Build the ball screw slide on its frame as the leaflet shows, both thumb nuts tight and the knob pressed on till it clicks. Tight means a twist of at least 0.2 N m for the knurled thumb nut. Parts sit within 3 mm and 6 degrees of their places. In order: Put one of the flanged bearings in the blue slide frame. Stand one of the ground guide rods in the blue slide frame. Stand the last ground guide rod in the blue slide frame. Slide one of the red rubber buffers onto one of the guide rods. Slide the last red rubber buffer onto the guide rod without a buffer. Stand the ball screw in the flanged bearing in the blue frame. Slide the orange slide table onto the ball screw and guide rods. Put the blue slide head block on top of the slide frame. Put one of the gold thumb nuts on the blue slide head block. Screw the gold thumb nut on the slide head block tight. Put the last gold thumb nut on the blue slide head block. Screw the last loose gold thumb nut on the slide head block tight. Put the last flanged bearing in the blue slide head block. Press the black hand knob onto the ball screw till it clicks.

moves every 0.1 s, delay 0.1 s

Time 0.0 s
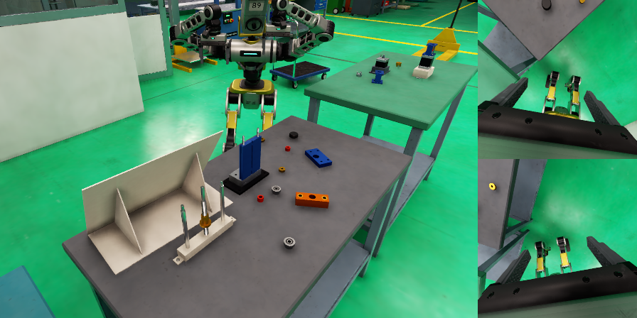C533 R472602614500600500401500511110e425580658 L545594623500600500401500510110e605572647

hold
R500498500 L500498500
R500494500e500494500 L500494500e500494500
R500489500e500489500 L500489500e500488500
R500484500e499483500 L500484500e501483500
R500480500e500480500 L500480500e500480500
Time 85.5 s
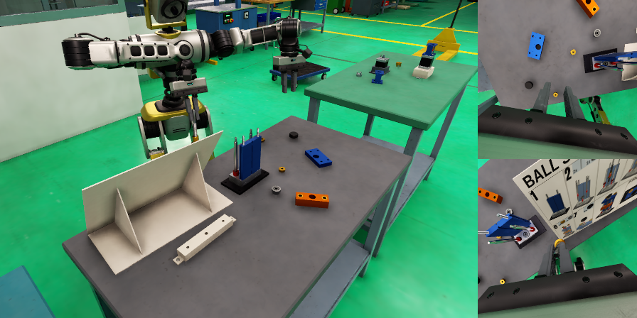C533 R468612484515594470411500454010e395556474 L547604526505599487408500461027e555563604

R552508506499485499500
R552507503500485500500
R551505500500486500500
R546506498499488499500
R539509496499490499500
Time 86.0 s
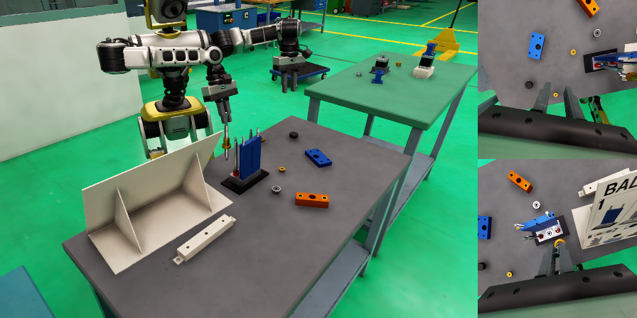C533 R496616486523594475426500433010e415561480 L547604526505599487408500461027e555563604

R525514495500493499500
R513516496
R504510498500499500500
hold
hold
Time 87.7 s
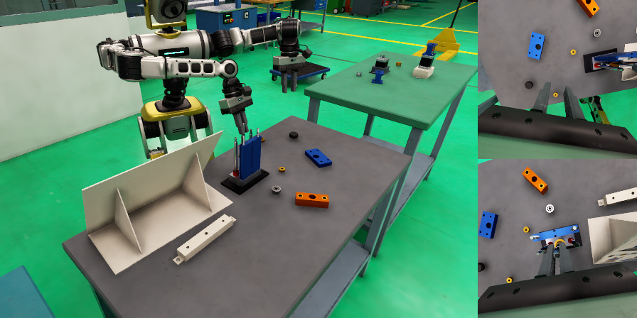C533 R505626484526594476432500427010e421567482 L547604526505599487408500461027e555563604

hold
R499500500
hold
R500500500500500500530 L500500500500500500540
L500500500500500500540
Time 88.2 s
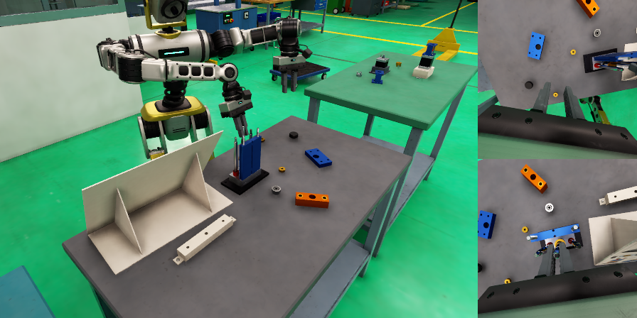C533 R505627484526594476432500427010e420568482 L547604526505599487408500461027e555563604

L500500500500500500540
L500500500500500500540
L500500500500500500540
L500500500500500500514
R499500501 L500501500500499500500
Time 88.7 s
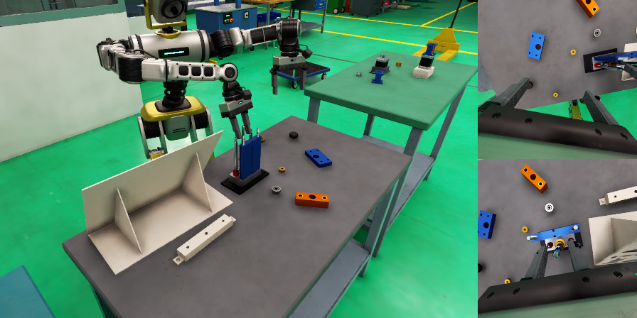C533 R505627484526594476432500427040e421568482 L547604526505599487408500461110e555563604

R493496507 L503508503499492500500
R485491511 L506517505498483499500
R474488509500501501500 L508525507498473498500
R464487502501502501500 L508529508498466498500
R455488494502503501500 L508530506497462498500
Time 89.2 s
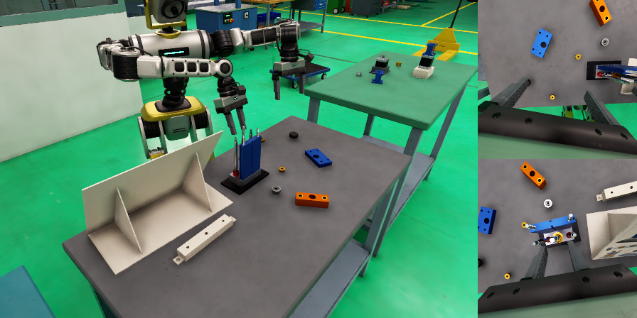C533 R497624488525594476432500427040e413564478 L550612529511599487424500435110e555567607

R450489489502504502500 L506529503497461497500
R449490486502505502500 L504528499498461496500
R449491485502505502500 L502526495499461496500
R448492485502505503500 L501523491499461496500e505495471
R448493485503506503500 L500520489500461496500e504494465
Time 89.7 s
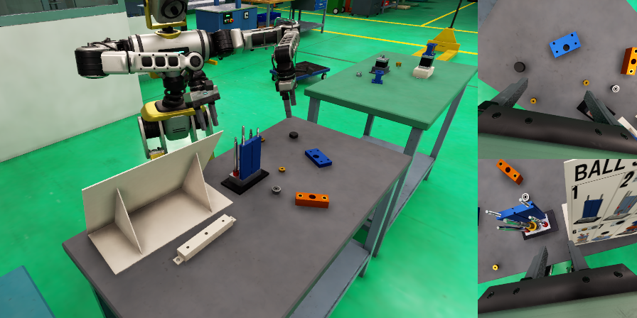C533 R471618482521595477426500433040e388560472 L553627529524597496486500401110e557566598

R449492484503506503500 L498517487500460497500e502492461
R449492484503506502500 L498513484500460497500e499490458
R450492485502506502500 L497510483501461496500
R450492486502506503500 L496508483502461496500
R451492485503506503500 L495507482502461497500
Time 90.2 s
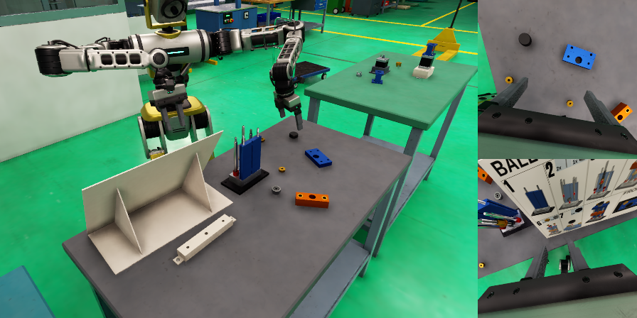C533 R443614474516597479419500441040e361560475 L551635521526595517555500417110e556563576

R451493485503506502500e455501517 L495506482502461498500
R451492485503506502500 L495505482503461498500
R450491485503506502500 L496505482503461498500
R449492484503506502500 L496504480503462499500e488504469
R448492484502506502500 L496504479503462499500
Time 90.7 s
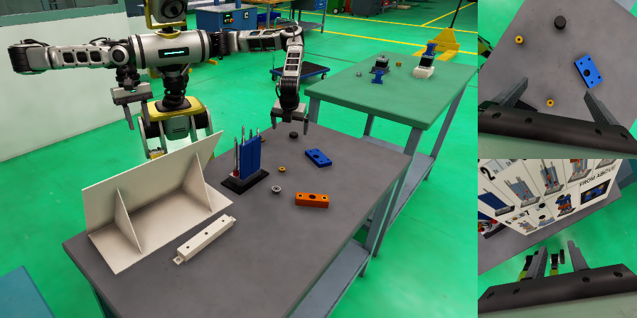C533 R417609466510598483413501450040e337563486 L549638511509593536597500475110e551565558

R449492485502505502500 L496503478504461499500
R450492485502505502500 L496503479504461500500
R452493485502505502500 L496504479503462501500
R455493486502504501500 L497504478502462502500
R463493489501503501500 L498503477503461502500
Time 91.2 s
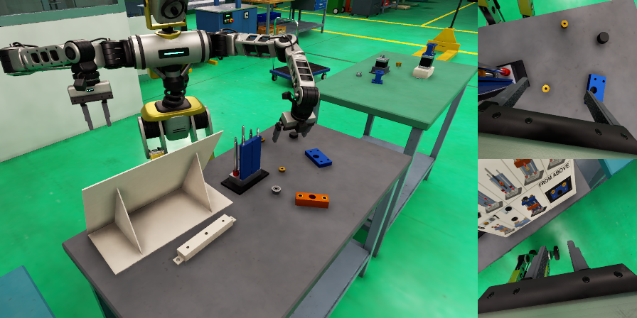C533 R390605458507599486409500458040e323568499 L546640500480590539589500545110e544572545

R472495492501502501500 L498503476503461502500
R485497496 L499504475502461503500
L501505474501461503500
L502505474501462503500
L503504473501462503500
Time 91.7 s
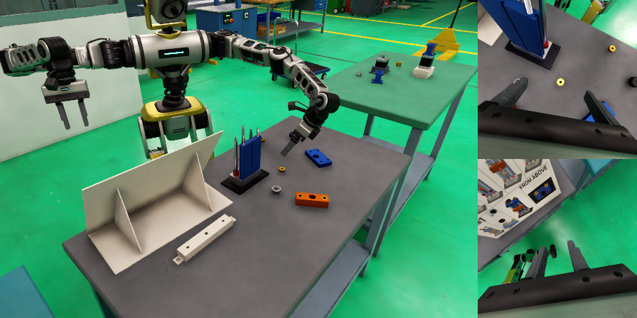C533 R380603455506599487408500461040e320569502 L546642486453587518536500593110e538580539

L504504472500461504500
L506505472500461504500
L508506472499461504500
L510506470499461503500
L512506470498461503500
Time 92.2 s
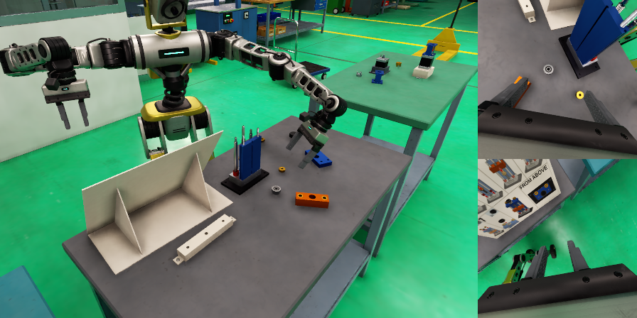C533 R380603455506599487408500461040e320569502 L549645471447583481466500594110e541583542

L513507470497461503500
L515508471497461503500e510497514
L517511472497461503500
L519515473496462502500
L519520477496465501500
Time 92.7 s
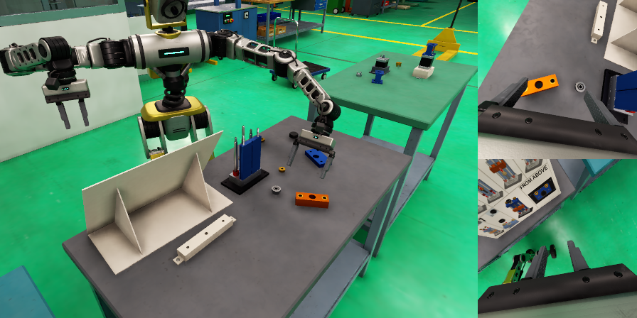C533 R380603455506599487408500461040e320569502 L557649455470578446412499548110e545584548

L513522485497474500500
L506520492499484500500
L502513497500492499500
hold
hold
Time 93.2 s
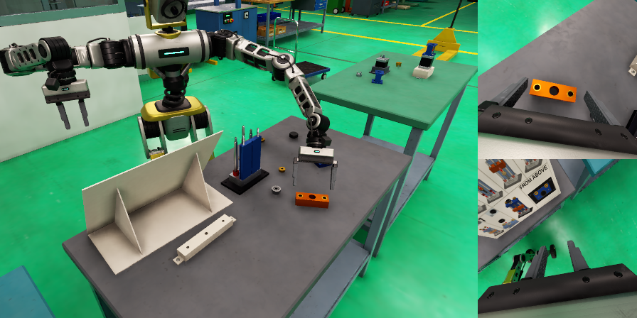C533 R380603455506599487408500461040e320569502 L562658449491577436401500514110e543586546

L500500500
hold
L500502500
L499507501499501497500
L499513501499500494500
L499516502499500494500
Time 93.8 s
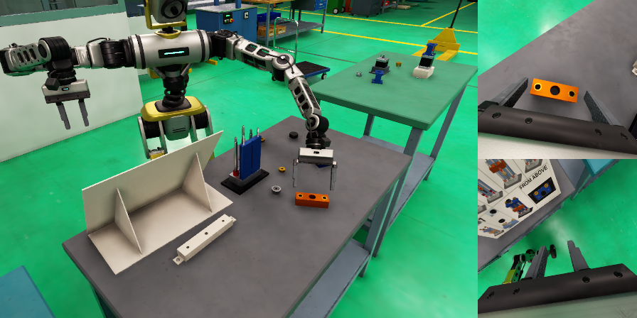C533 R380603455506599487408500461040e320569502 L561660450492576436401503515110e543587546

L500515502499500496500
L501511501
L502506500500500501500
L502503499501500503500
L502503500501500504500
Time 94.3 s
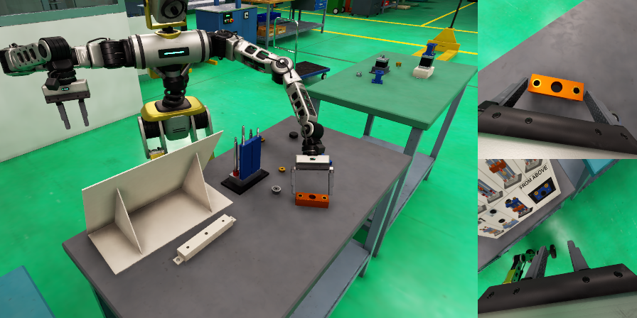C533 R380603455506599487408500461040e320569502 L562666450495576435401507515110e542591545

L501503500501500504500
L500504500501500504500
L500507499500500503500
L501510500
L500508501
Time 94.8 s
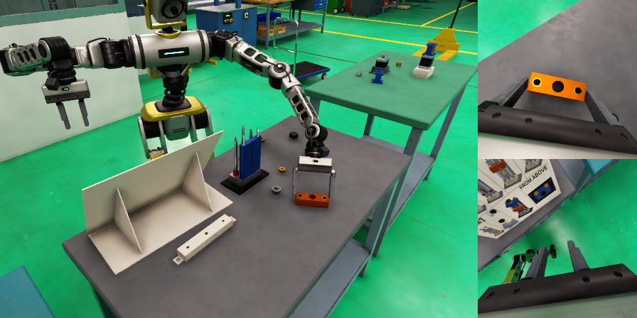C533 R380603455506599487408500461040e320569502 L562669450490576436401500515110e539596543

hold
hold
L501500500
hold
hold
L500500500500500500460
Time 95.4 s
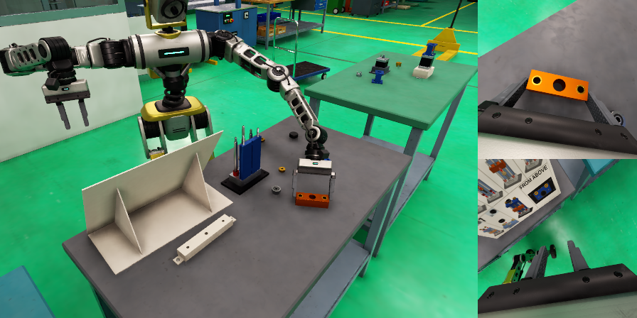C533 R380603455506599487408500461040e320569502 L562670450490576436401500515110e538596543

L500500500500500500460
L500500500500500500490
L500500500500500500490
L500498500500500500490
L500489501500503500500
L498477504500507500500
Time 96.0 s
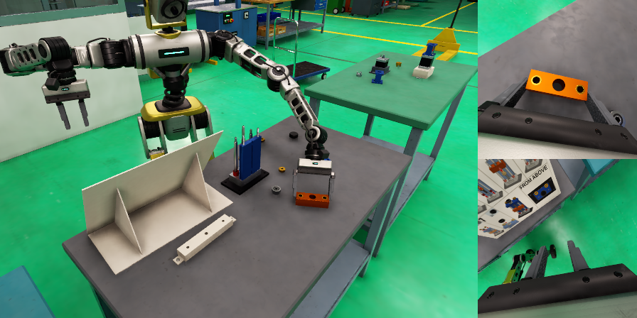C533 R380603455506599487408500461040e320569502 L562669450489577437401500517108e539595544

L490467517500515500500
L481463532500524500500
L476466542499531501500
L474471546499536501500
L473475547500537500500
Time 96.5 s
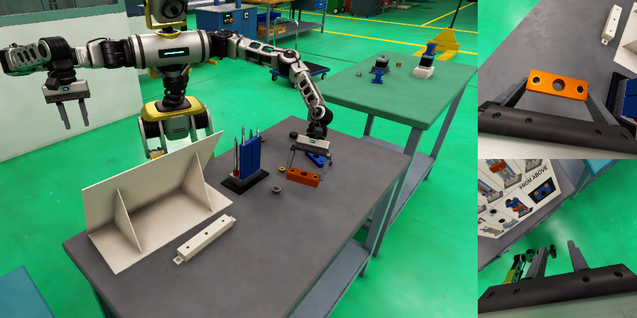C533 R380603455506599487408500461040e320569502 L553652467463576448419500558108e551584560

L474476547500538500500
L475479545500538501500
L477481544500538501500
L478481543500538501500
L478481542500537500500
